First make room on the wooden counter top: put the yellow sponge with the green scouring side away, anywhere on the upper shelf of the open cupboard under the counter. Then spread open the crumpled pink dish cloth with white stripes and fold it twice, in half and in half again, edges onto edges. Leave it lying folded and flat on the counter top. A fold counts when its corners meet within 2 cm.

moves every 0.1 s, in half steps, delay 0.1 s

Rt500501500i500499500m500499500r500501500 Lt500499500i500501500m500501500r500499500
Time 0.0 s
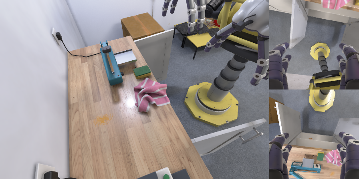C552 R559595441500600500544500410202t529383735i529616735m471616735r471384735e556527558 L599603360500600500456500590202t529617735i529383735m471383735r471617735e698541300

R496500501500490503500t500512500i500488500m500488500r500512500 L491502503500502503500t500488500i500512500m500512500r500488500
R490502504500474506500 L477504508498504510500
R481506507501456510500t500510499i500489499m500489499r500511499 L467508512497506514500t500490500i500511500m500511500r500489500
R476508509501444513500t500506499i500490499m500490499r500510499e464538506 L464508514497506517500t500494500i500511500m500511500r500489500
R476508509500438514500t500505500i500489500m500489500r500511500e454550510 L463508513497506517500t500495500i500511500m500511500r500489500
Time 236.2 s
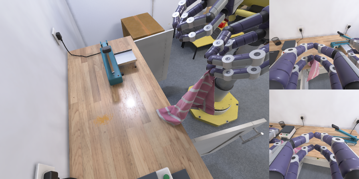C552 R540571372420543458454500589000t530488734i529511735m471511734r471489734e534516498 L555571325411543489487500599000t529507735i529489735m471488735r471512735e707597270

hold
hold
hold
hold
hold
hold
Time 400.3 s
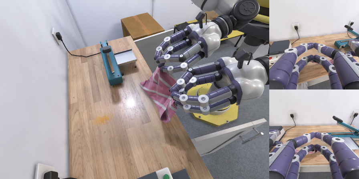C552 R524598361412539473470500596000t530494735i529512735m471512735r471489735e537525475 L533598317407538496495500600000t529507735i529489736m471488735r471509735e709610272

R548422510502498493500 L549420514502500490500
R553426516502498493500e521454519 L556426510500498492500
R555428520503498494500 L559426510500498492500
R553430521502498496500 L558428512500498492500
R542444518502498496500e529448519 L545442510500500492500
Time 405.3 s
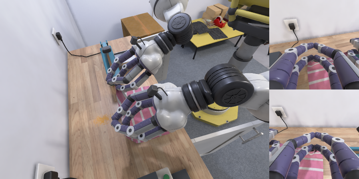C552 R469614347418550472467499594000t530494735i529512735m471512735r471489735e527538484 L479614300414550496495499600000t529507735i529489736m471488735r471510735e667599295

R448552489 L448552489
R448550489e492536488 L449550490
R451550489e495530489 L451550489
R448550489 L449550487
R449550490 L448550489
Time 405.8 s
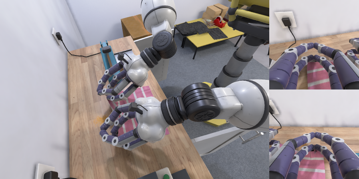C552 R455628344418550472467499594000t530494735i529512735m471512735r471489735e526547480 L466628296414550497496499600000t529507735i529489736m471488735r471510735e656601307

R455544490 L454544492
R468534492 L463534493
R482516495 L480518494
hold
L497500497
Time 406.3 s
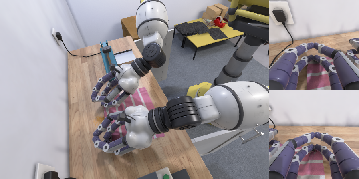C552 R446637342418550471467500594000t530494735i529512735m471512735r471489735e525556477 L457637295413550497496499600000t529507735i529489736m471488735r471510735e645600323

R501498499
hold
hold
hold
hold
R500500500
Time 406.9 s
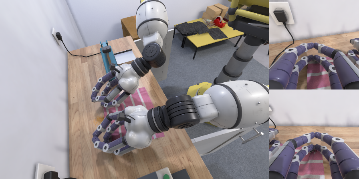C552 R446637342418550471466500594000t530494735i529512735m471512735r471489735e525556477 L456637294413550495494500600000t529507735i529489736m471488735r471510735e645599323

hold
L501500499
hold
hold
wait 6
R507478502500502500500 L507478502
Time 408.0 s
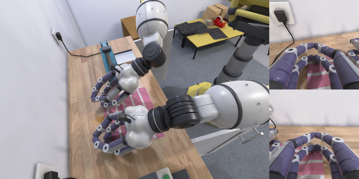C552 R446637342418550471466500594000t530494735i529512735m471512735r471489735e525556477 L457637294413550495494500600000t529507735i529489736m471488735r471510735e645599323

R514454503 L514454503
R521434505500502500500 L524434505
R527432505 L529430508
R532440508500504500500e510456507 L536438510
R541446511 L544444511501502501500
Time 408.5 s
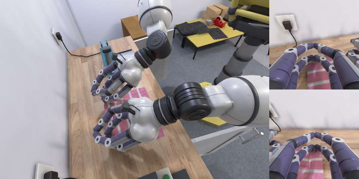C552 R451624343418549471467500594000t530494735i529512735m471512735r471489735e525549480 L462624295413549494493500600000t529507735i529489736m471488735r471509735e650597314

R552450514500504503500 L555452514501502504500
R558460514501504504500 L560462515
R562474513501504504500 L565472516503504503500
R565478516500504506500 L567478516501504504500
R567484519500504506500 L569486518501504504500e562528450
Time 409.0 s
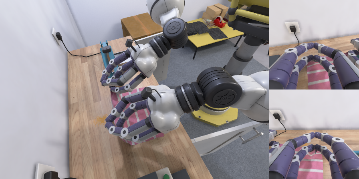C552 R466613347416546472469500595000t530494735i529512735m471512735r471489735e527540483 L477613299412546493492501600000t529507735i529489736m471488735r471509735e665598298

R567494516500504506500 L569494518501506504500e562534455
R568508513500506506500 L569508518501506504500
R569516515500506506500e514492474 L570516516503504506500
R566524515500506506500e514496471 L567526516503504506500
R562532516500506506500e514502465 L565532516501504507500
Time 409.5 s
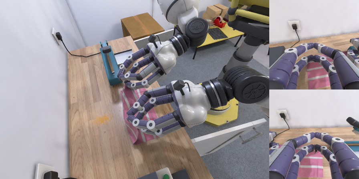C552 R484613351413541473470501595000t530494735i529512735m471512735r471489735e529536481 L496613304409541494494500600000t529507735i529489736m471488735r471509735e682607286

R559546513501508507500e513514458 L560544515501504507500
R552552511500508508500 L553552513501504507500
R545562510500508508500 L544560511500504508500
R539564510500506508500 L538564511500502508500
R534560507501506507500 L532560508500502508500
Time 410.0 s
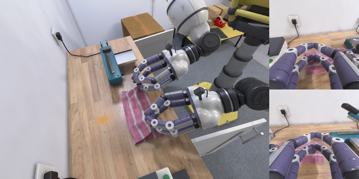C552 R498625355409534475474501596000t530494735i529512735m471513736r471489735e531541473 L510625307406535496496501600000t529507735i529489736m471488735r471509735e698622281

R524548505501506507500 L525550506501502507500
R514528500 L515528505
hold
hold
L500502500
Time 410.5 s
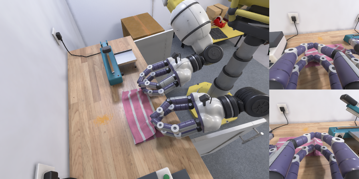C552 R503633356407530477476500597000t530494735i529512735m471513736r471489735e533548465 L514633309405530497496500600000t529507735i529489736m471488735r471509735e706632281

hold
hold
R499502501 L499500501
hold
hold
hold
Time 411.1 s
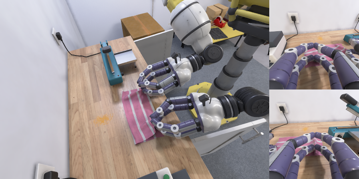C552 R502633356407530478476500597000t530494735i529512735m471513736r471489735e533548465 L514633309405531497496500600000t529507735i529489736m471488735r471509735e706632281

hold
hold
hold
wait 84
R500502511 L500500508500500503500
R499504520500500503500 L501498516
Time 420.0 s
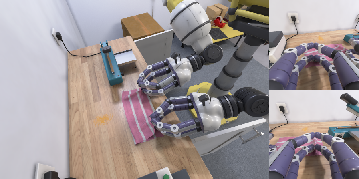C552 R502633356407530477476500597000t530494735i529512735m471513736r471489735e533548465 L514633309405531496496500600000t529507735i529489736m471488735r471509735e706632281

R498508521498500504500 L499500517500500506500
R498514516498500504500 L500502511
R503522503500500506500 L503508497500498506500
R506526492500502506500 L507508487
R509526483500502506500 L511514479500500506500
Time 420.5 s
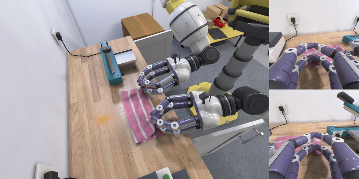C552 R503637360407527477476500597000t530494735i529512735m471513736r471489735e532549466 L515634311404527496496500600000t529507735i529489736m471488735r471509735e706636283

R509522480498500504500 L509516478
R508514485 L509520483500500503500
R505510490 L506522492
R503508494500500500500 L503526497
R501506499 L499524501
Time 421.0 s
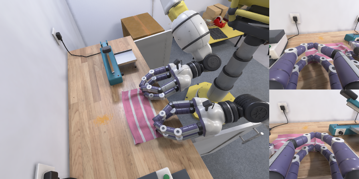C552 R504641356406524477476500597000t530494735i529512735m471513736r471489735e534554460 L517638307403524496496500600000t529507735i529489736m471488735r471509735e711640283

L500518503
L500512503
L500506500500500500500
L500506500
hold
hold
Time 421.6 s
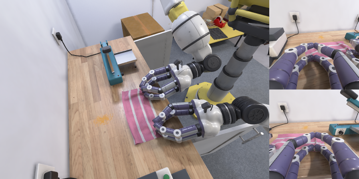C552 R505641356406524477476500597000t530494735i529512735m471513736r471489735e534555459 L517641307403524496496500600000t529507735i529489736m471488735r471509735e711642285

hold
R499502501t500525486i500462479m500460478r500539478 Lt500474486i500539478m500538479r500463479
Rt500507493i500482489m500481489r500518489 L500506497t500492493i500518489m500518490r500484490
R498502504t500487499i500506498m500505497r500493498 L500506494t500512498i500493497m500494497r500509498
R498502507t500482500i500516500m500514499r500484500 L500506492t500517499i500484499m500485499r500517499
R498502507t500483502m500516501r500482501e500492503 L502504493t500516501m500483501r500519501
R498502507t500491501m500516502r500483502 L502504493i500489502r500518502
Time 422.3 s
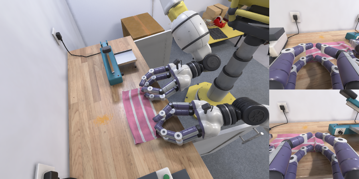C552 R504642357406524477476500597017t530478734i529521734m471520733r471480734e534555460 L517641306403524496496500600016t529521733i529480733m471479733r471518732e712642284

R497502506m500511501r500489500 L500504494r500513502
R497502506m500507500r500494500 L499504493m500499501r500509502
R498502507 L500504494m500501500
R498502507m500503501r500499501 L502504493m500502500r500503501
R497502506m500502501r500501501 Lr500500501
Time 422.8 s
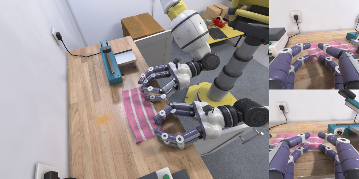C552 R504641359406524477476500597029t530473735i529527735m471531734r471467734e534553461 L517641304403524496496500600028t529527734i529473735m471471735r471534735e712641284

Rm500501501r500502501 L499506496r500498500
R499502501m500500501r500503500 Lr500496500
R499502501m500499501r500503500 Lr500495500
Rm500498501r500503500 Lr500495500
Rr500504500 Lr500495499
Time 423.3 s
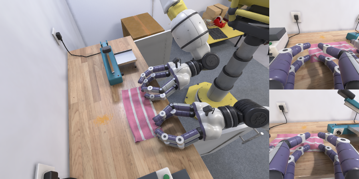C552 R504641359406524477476500597029t530473735i529527735m471530735r471470735e533553461 L517641304403524496496500600028t529527734i529473735m471473735r471531735e712641283

Rm500498500 Lr500495499
Rm500498500r500503499 Lr500495499
Rm500498500
Rm500498500r500502499 Lr500496499
Rm500498499
Rm500498499
R499500499m500498499 L500504497r500497499
R500488500 L503490497e500486492
